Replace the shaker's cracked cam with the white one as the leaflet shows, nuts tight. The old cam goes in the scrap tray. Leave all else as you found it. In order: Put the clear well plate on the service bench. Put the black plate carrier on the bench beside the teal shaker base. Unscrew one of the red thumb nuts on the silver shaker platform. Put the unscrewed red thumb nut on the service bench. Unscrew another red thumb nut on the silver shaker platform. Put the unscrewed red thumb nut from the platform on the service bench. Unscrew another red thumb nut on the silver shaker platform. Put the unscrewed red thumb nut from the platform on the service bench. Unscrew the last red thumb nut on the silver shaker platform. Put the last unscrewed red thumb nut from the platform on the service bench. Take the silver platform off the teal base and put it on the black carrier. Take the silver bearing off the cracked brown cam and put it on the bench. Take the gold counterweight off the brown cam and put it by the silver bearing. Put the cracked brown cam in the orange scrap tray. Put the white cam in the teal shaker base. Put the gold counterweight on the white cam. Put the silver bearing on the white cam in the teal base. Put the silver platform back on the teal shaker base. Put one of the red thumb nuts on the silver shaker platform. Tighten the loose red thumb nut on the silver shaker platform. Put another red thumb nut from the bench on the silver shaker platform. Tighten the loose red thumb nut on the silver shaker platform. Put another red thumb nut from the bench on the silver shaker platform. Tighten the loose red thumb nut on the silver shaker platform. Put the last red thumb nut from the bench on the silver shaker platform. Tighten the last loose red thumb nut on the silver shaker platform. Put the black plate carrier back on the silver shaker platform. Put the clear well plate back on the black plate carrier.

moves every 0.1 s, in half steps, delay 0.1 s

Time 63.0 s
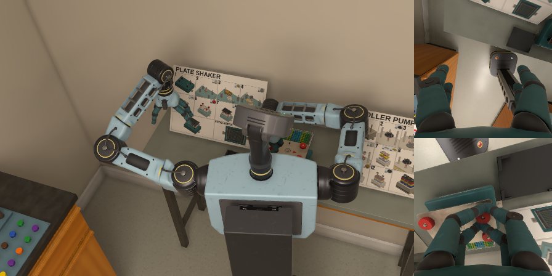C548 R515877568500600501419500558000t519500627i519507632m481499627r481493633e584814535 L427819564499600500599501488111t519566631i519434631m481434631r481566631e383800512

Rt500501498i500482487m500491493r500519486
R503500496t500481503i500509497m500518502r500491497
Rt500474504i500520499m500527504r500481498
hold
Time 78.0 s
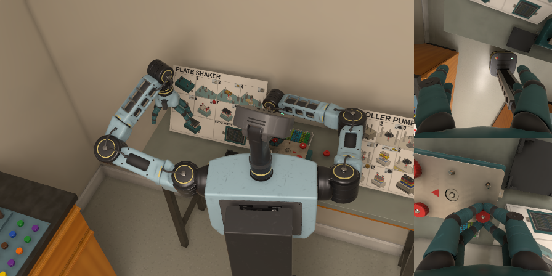C548 R520878581499600500403499523000t519494632i519507632m481507632r481493632e582818535 L427819564499600500599501488111t519566631i519434631m481434631r481566631e383800512

Rm500466475
Rt500529479i500461466m500462468r500539467
R501498497t500528480
R501498497500498500500
R501498497500492500500
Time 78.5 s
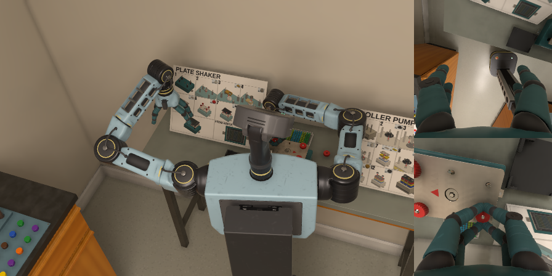C548 R520878581499600500403499524000t519498630i519504631m481504630r481495631e582818535 L427819564499600500599501488111t519566631i519434631m481434631r481566631e383800512

R501498497500482500500t499525482
R501498497500460500500
R501498497500436500500e496490502
R501498497500404500500
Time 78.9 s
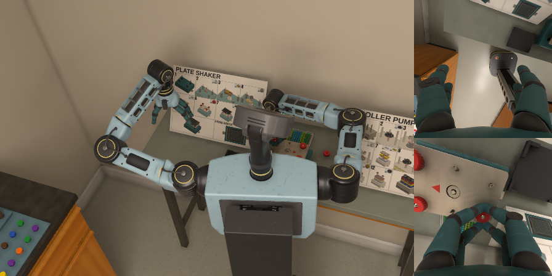C548 R520878581500600500400500510000t519498629i519505631m481504630r481495631e582818535 L427819564499600500599501488111t519566631i519434631m481434631r481566631e383800512

R501498497500380500500t499525481i500460463m500461465r500540463
R501498497500366500500t499528478i500456456m500458459r500543457
R501498497500360500500t499530474i500454449m500456452r500545450
R501498497501358502500t499531473i500452445m500455449r500546447
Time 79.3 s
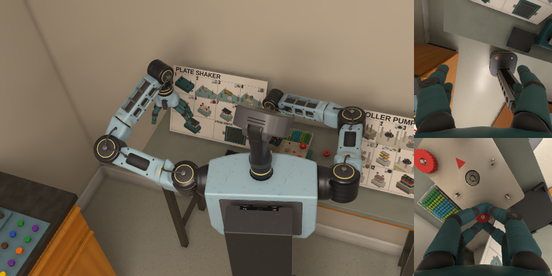C548 R520878580500600500417499444000t519500628i519506631m481504630r481495631e582817535 L427819564499600500599501488111t519566631i519434631m481434631r481566631e383800512

R501500497501358502500i500452445
R501500497501358502500t499530474
R501500497502358499500
R501500497502358499500
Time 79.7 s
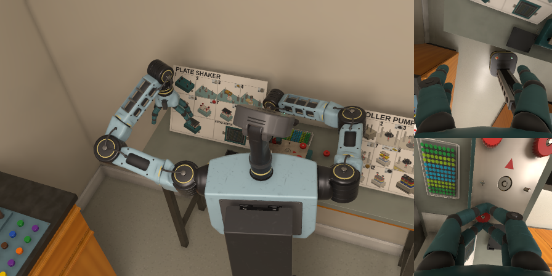C548 R520878580499600499496499400000t519501627i519507632m481504630r481495631e582816535 L427819564499600500599501488111t519566631i519434631m481434631r481566631e383800512

R501500497500358500500
R501500497500360500500
R501500497500360500500i500451443
R501500497501358502500
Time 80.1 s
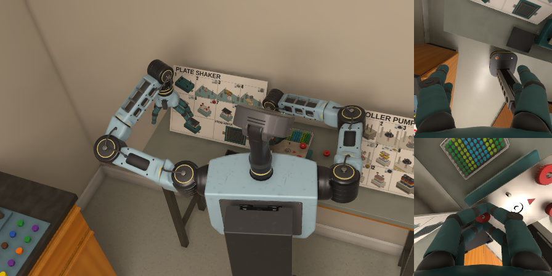C548 R521878579500600499571499429000t519501627i519508632m481504630r481495631e582815535 L427819564499600500599501488111t519566631i519434631m481434631r481566631e383800512

R501500497500358500500
R502500499500358500500
R502500499500358500500
R502500499500358500500
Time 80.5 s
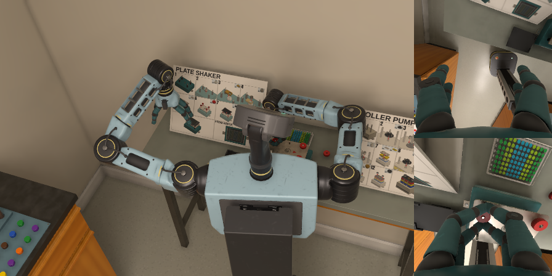C548 R521878579501600500600499495000t519501627i519508632m481504630r481495631e582815535 L427819564499600500599501488111t519566631i519434631m481434631r481566631e383800512

R501498497500358500500
R501498497500358500500
R501500497498358501500
R501500497498358501500
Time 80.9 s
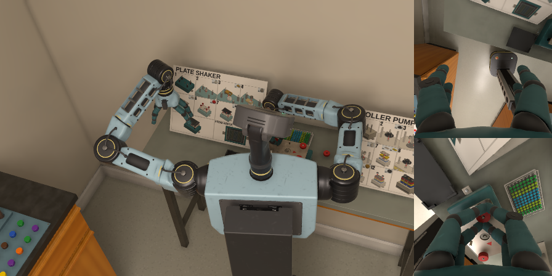C548 R522878580501600500571499570000t519501627i519508632m481504630r481495631e582814535 L427819564499600500599501488111t519566631i519434631m481434631r481566631e383800512

R501500497500358500500
R501500497501358502500
R502500499500358500500
R502500499500358500500
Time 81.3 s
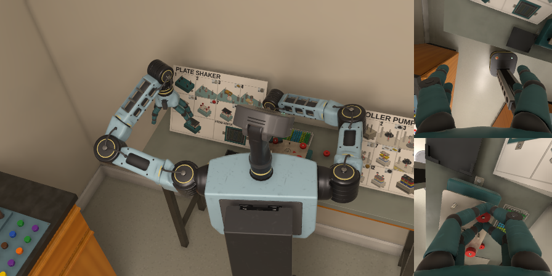C548 R521878581500600501496499600000t519501627i519508632m481504630r481495631e582814535 L427819564499600500599501488111t519566631i519434631m481434631r481566631e383800512

R501500497500366500500
R501500497500406500500
R501500497500450500500
hold
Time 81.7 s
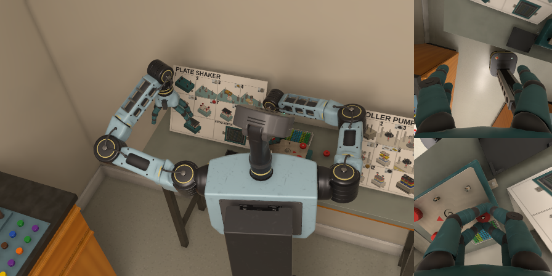C548 R521878581500600501433500574000t519501627i519508632m481504630r481495631e582814535 L427819564499600500599501488111t519566631i519434631m481434631r481566631e383800512

R501500497500496500500
hold
hold
R501500497500504500500t500527478i500453450m500458456r500544454
R501500497500510500500t500512492i500467475m500472479r500529478
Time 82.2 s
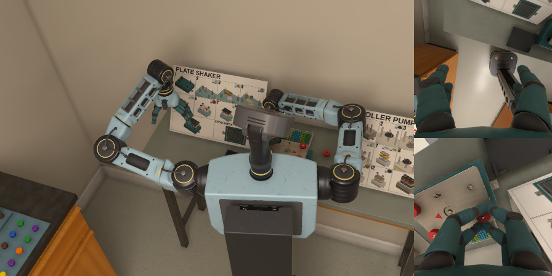C548 R521878581500600500430500571000t519501627i519508632m481504630r481495631e582814535 L427819564499600500599501488111t519566631i519434631m481434631r481566631e383800512

R501500497500526500500t500493502i500494495m500498498r500503497
R501498497500546500500t499486504i500506499m500509501r500491501
R501498497500582500500m500509501
R502498499500612500500i500505500r500494501
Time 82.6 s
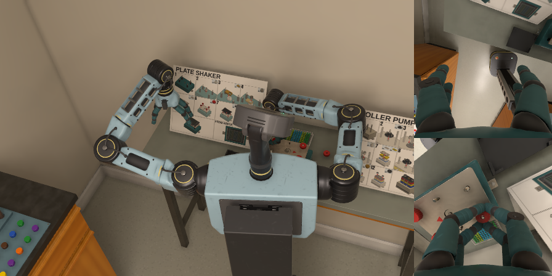C548 R521878581500600500444500583002t519492630i519509631m481508630r481491631e582814535 L427819564499600500599501488111t519566631i519434631m481434631r481566631e383800512

R502498499500634500500r500497500
R504500498500642500500e498496501
R503500496502644499500
R503500496502644499500
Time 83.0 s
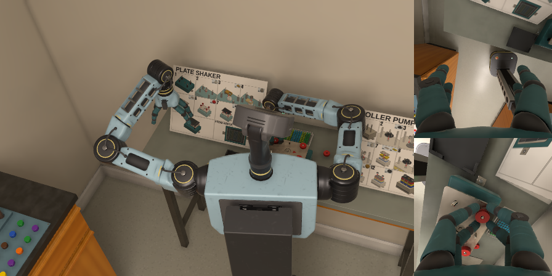C548 R521878581500600500506500600011t518487631i519513631m481513631r481487631e582814535 L427819564499600500599501488111t519566631i519434631m481434631r481566631e383800512

R501498497502644499500
R501498497501644502500
R501498497501644502500
R503500496500644500500
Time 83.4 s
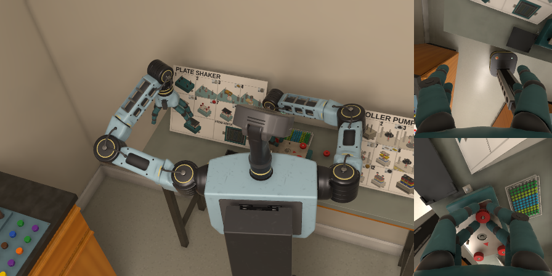C548 R521878580501600500585500553011t518487631i519514631m481514631r481487631e582814535 L427819564499600500599501488111t519566631i519434631m481434631r481566631e383799512

R503500496500644500500
R501500497500644500500
R501498497500644500500
R501498497500646500500
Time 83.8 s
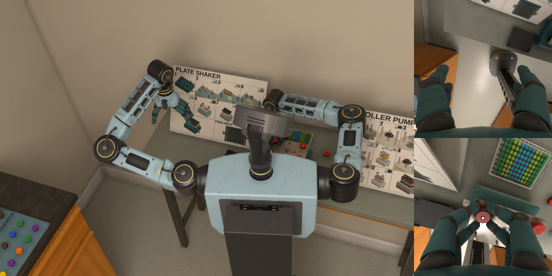C548 R521878579500600499596500471011t518487631i519514631m481514631r481487631e582815535 L427819564499600500599501488111t519566631i519434631m481434631r481566631e383799512

R503500496500646500500
R503500496500644500500
R503500496500644500500
R501498497500644500500
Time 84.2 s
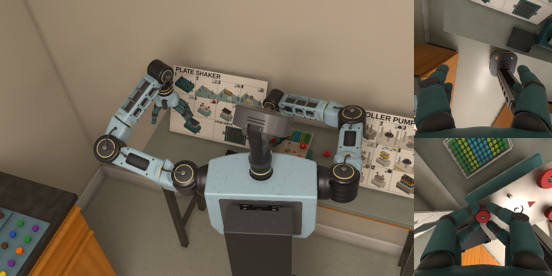C548 R520878579500600500551500414011t518487631i519514631m481514631r481487631e582815535 L427819564499600500599501488111t519566631i519434631m481434631r481566631e383799512

R501498497500644500500
R501498497500644500500
R502500499500644500500
R502500499500644500500e495498503
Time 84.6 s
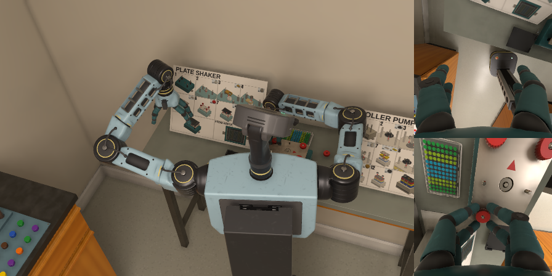C548 R520878580499600500469500405011t518487631i519514631m481514631r481487631e582816535 L427819564499600500599501488111t519566631i519434631m481434631r481566631e383799512

R502498499500644500500
R503498496500644500500
R503498496498644501500
R503498496500638500500
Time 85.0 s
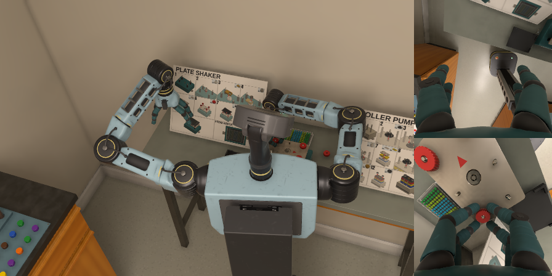C548 R520878581500600500405500470011t518487631i519514631m481514631r481487631e582816535 L427819564499600500599501488111t519566631i519434631m481434631r481566631e383800512

R502498499500598500500
R501500497500552500500
hold
hold
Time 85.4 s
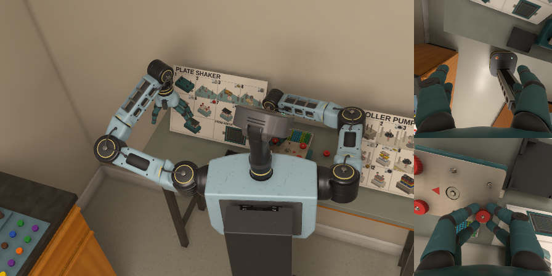C548 R520878581500600500402500522011t518487631i519514631m481514631r481487631e582817535 L427819564499600500599501488111t519566631i519434631m481434631r481566631e383800512

hold
Rt500505500i500495500m500495500r500505500
hold
R503498496501498502500t500505500i500495500m500495500r500505500
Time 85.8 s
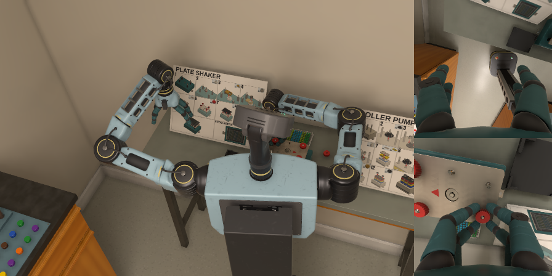C548 R520878581500600500403500523007t518489631i519512631m481512631r481488631e582817535 L427819564499600500599501488111t519566631i519434631m481434631r481566631e383800512

Rt500505500i500494500m500495500r500505500
R502498499500496500500t500505500i500495500m500495500r500505500
R502498499500494500500t500507497i500489495m500490495r500510495
R501500497500480500500t500521486i500469477m500469478r500531478
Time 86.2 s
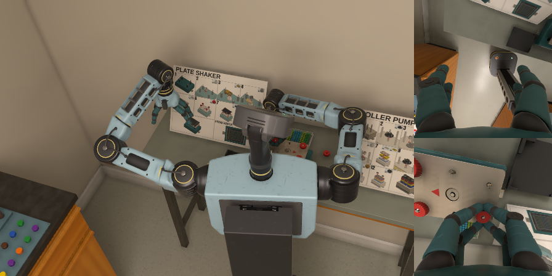C548 R520878581500600500402500521000t519494632i519507632m481507631r481493631e582817535 L427819564499600500599501488111t519566631i519434631m481434631r481566631e383800512

R501500497500462500500t500527480i500461466m500462467r500538467
R501498497500426500500t500528480i500460466m500461467r500539467
R501496497500392500500t500529479i500459464m500460465r500540465
R501496497500366500500t500530477i500459459m500459460r500541460
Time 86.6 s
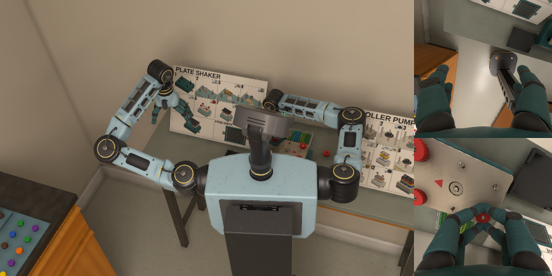C548 R520878581500600500401500485000t519497629i519504630m481503629r481497629e582817535 L427819564499600500599501488111t519566631i519434631m481434631r481566631e383800512

R503496496500358500500t499532474i500456452m500457454r500543453
R503498496500354500500t499533472i500454448m500456451r500544450
R503498496501354502500
R503498496501354502500
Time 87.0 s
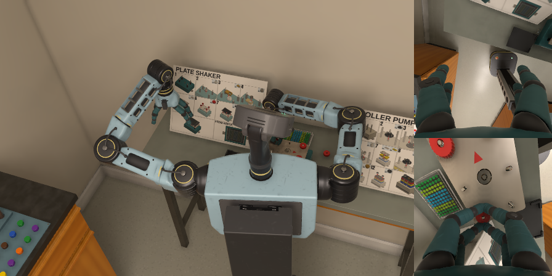C548 R520878580500600499437499423000t519497629i519504630m481503629r481497630e582816535 L427819564499600500599501488111t519566631i519434631m481434631r481566631e383800512

R501498497501354502500i500454447r500545449
R501498497502354499500
R501498497502354499500
R501496497500354500500t500530475r500545448
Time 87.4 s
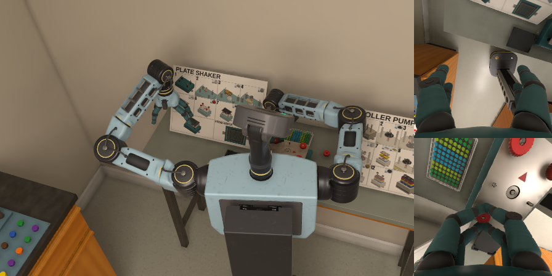C548 R520878579500600499527500404000t519500627i519505631m481503629r481496630e582816535 L427819564499600500599501488111t519566631i519434631m481434631r481566631e383800512

R501498497500356500500
R503498496500356500500m500458452
R503498496501354502500i500453446
R504498498500354500500m500459453r500546446
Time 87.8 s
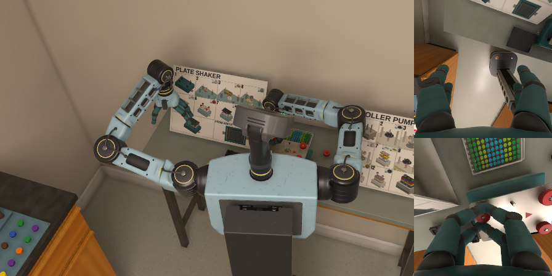C548 R521878579500600499585499448000t519500627i519505631m481500628r481495631e582815535 L427819564499600500599501488111t519566631i519434631m481434631r481566631e383800512

R502498499500354500500i500453445m500459454
R502498499500354500500
R502498499501354502500
R502500499501354502500
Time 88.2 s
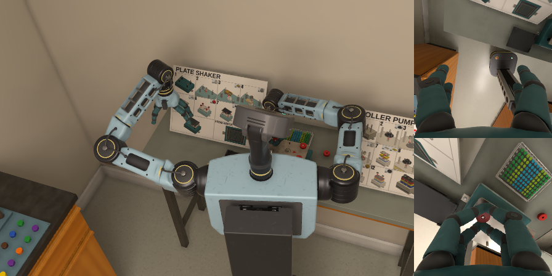C548 R521877580501600500595499530000t519500627i519506632m481500627r481494632e582815535 L427819564499600500599501488111t519566631i519434631m481434631r481566631e383800512

R501500497500356500500i500452444
R501500497500356500500
R501500497500354500500
R501500497500354500500r500548444
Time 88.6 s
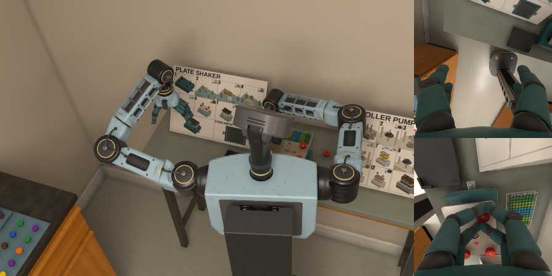C548 R522877580501600500540499592000t519500627i519507632m481500627r481493632e582814535 L427819564499600500599501488111t519566631i519434631m481434631r481566631e383800512

R501500497500354500500m500460455
R501500497500354500500
R501498497500362500500
R501500497500402500500
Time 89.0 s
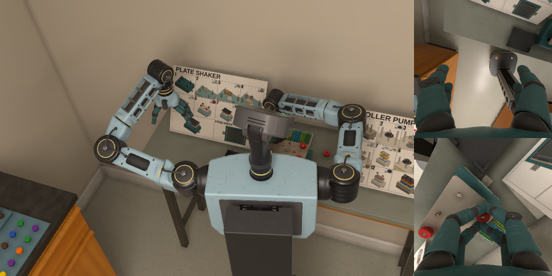C548 R521877581500600501457499590000t519500627i519507632m481499627r481493632e582814535 L427819564499600500599501488111t519566631i519434631m481434631r481566631e383800512

R501500497500448500500
hold
hold
hold
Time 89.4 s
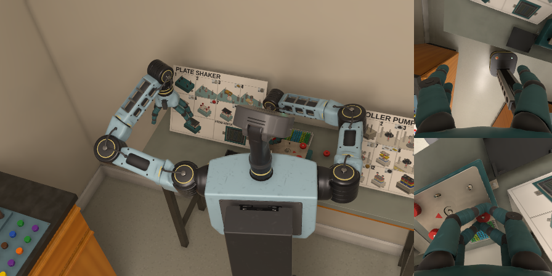C548 R521877581500600501430499571000t519500627i519507632m481499627r481493632e582814535 L427819564499600500599501488111t519566631i519434631m481434631r481566631e383800512

R501500497500504500500t499529476i500452445m500460456r500548445
R501500497500510500500t499521485i500458461m500468471r500542461
R501500497500526500500t499503498i500482487m500491494r500519487
R501500497500546500500t499488504i500504498m500511503r500497498
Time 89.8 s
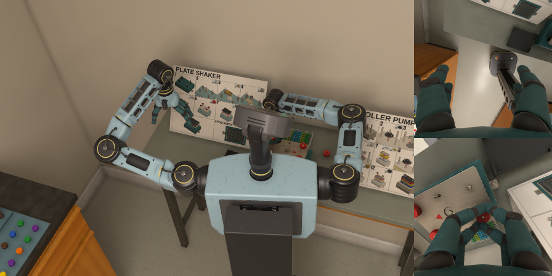C548 R521877581500600501432500574000t519500627i519507632m481500627r481492632e582814535 L427819564499600500599501488111t519566631i519434631m481434631r481566631e383800512

R503498496500582500500t500487504i500506499m500514504r500495499e496494502
R503498496500612500500
R501498497500634500500t500493502m500510503
R501500497500642500500t500498501m500504501r500498500
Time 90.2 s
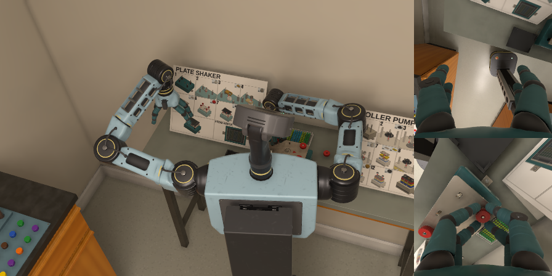C548 R521877581501600500475500597009t519488631i519512631m481511630r481488631e582813535 L427819564499600500599501488111t519566631i519434631m481434631r481566631e383800512

R501500497500644500500
R503500496500644500500
R503498496503644501500
R503498496502644499500
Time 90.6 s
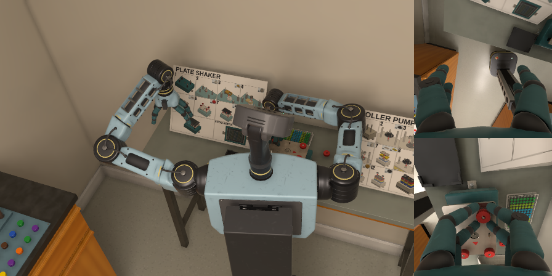C548 R522878580501600500564500577011t519487631i519514631m481514631r481486631e582814535 L427819564499600500599501488111t519566631i519434631m481434631r481566631e383800512

R502498499502644499500
R502498499500644500500
R502498499500644500500
R503500496500644500500
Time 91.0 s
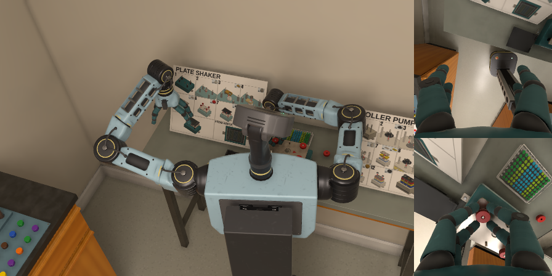C548 R521877580501600500599499513011t519487631i519514631m481514631r481486631e582814535 L427819564499600500599501488111t519566631i519434631m481434631r481566631e383799512

R503500496500644500500
R503500496500644500500
R501498497500646500500
R501498497502646499500
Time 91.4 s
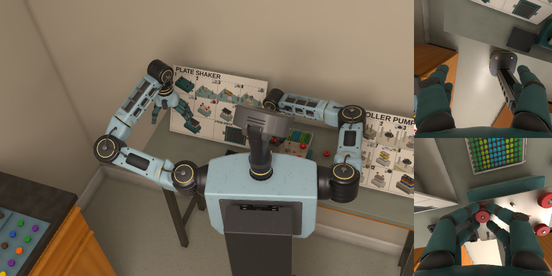C548 R521877579500600499575499434011t519487631i519514631m481514631r481486631e582815535 L427819564499600500599501488111t519566631i519434631m481434631r481566631e383799512

R501498497502644499500
R501500497500644500500e496498502
R501500497500644500500
R502500499500644500500
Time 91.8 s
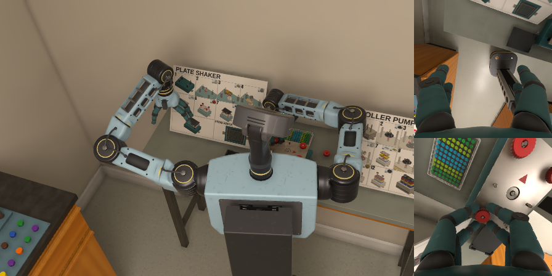C548 R520877579500600500500500400011t519487631i519514631m481514631r481486631e582816535 L427819564499600500599501488111t519566631i519434631m481434631r481566631e383800512

R504498498500644500500
R504498498500644500500
R503498496500644500500
R501498497500644500500
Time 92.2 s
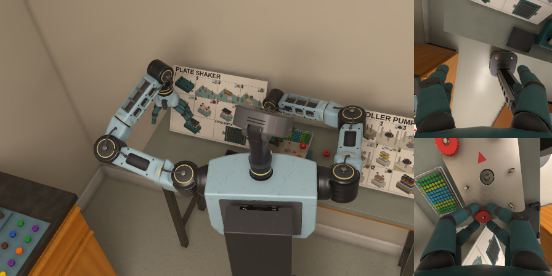C548 R520877580500600500425500434011t519487631i519514631m481514631r481486631e582816535 L427819564499600500599501488111t519566631i519434631m481434631r481566631e383800512

R501500497500644500500
R501500497500638500500
R501500497500598500500
hold
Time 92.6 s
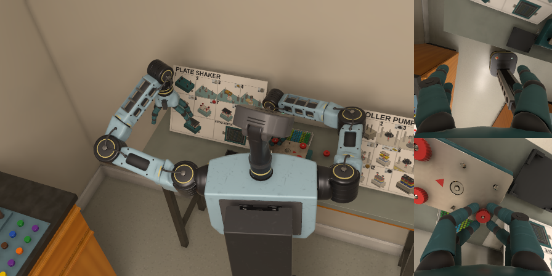C548 R520877581500600500401500510011t519487631i519514631m481514631r481486631e582817535 L427819564499600500599501488111t519566631i519434631m481434631r481566631e383800512

hold
R503498496501504502500
hold
hold
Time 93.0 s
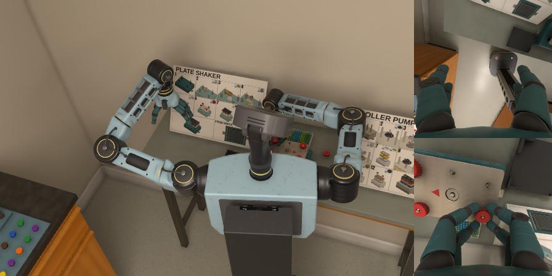C548 R520877581500600500403500524011t519487631i519514631m481514631r481486631e582817535 L427819564499600500599501488111t519566631i519434631m481434631r481566631e383800512

hold
R502500499500498500500t500506500i500494500m500495500r500505500
hold
Rt500506500r500505500
R501498497500498500500t500505500i500494500m500495500r500505500
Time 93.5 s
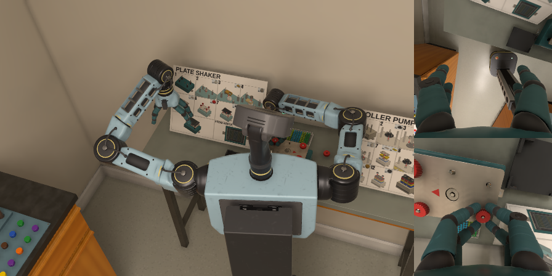C548 R520877581499600500403499523002t519491632i519509631m481510631r481490631e582817535 L427819564499600500599501488111t519566631i519434631m481434631r481566631e383800512

R501498497500496500500t500501500m500495500r500505500
R501498497500492500500m500495500
R503498496500480500500t500514493i500481490m500483491r500518491
R503500496500462500500t500525485i500467476m500469478r500532477
